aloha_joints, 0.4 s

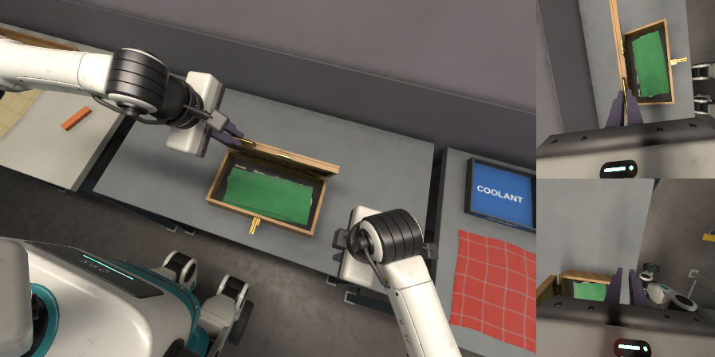R joints -30 99 42 120 -77 96 -58, 346 -384 129, 0 0 -100, -100 -7 0, 16. L joints 118 9 -90 89 -80 79 -6, 472 -79 247, 34 -22 -91, -94 -6 -34, 7. Torso joints 329. Base. Camera 241 -259 725, 33 15 -93, 38 -92 -1
[2.066, 0.152, -1.569, 1.553, -1.398, 1.381, -0.106, 0.05, -0.525, 1.732, 0.741, 2.098, -1.345, 1.681, -1.008, 0.12, 0.329, 0.000, 0.000, 0.000]

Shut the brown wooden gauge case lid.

[2.067, 0.163, -1.562, 1.655, -1.392, 1.371, -0.004, 0.05, -0.524, 1.731, 0.741, 2.098, -1.346, 1.682, -1.008, 0.12, 0.329, 0.000, 0.000, 0.000]
